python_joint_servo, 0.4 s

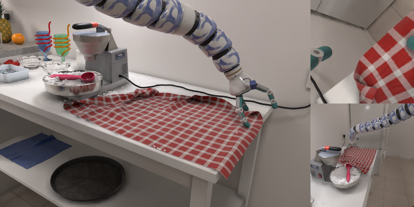R joints 48 20 -14 3 -48 -19 -112, 821 -686 31, 18 -55 -81, -22 78 -58, 131, tips 0 -59 147, 72 34 141, -72 40 140. Torso joints 754. Camera -137 -893 406, 78 51 -36, 56 -83 3
arm.servo_j([0.837, 0.342, -0.244, 0.058, -0.835, -0.330, -1.959])
arm.gripper.move(0.131)
arm.move_thumb(0.000, -0.059, 0.147)
arm.move_index(0.072, 0.034, 0.141)
arm.move_middle(-0.072, 0.040, 0.140)
torso.move(0.754)

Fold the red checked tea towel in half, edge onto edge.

arm.servo_j([0.759, 0.361, -0.199, 0.031, -0.821, -0.313, -1.891])
arm.gripper.move(0.113)
arm.move_index(0.057, 0.044, 0.146)
arm.move_middle(-0.049, 0.036, 0.147)
torso.move(0.753)
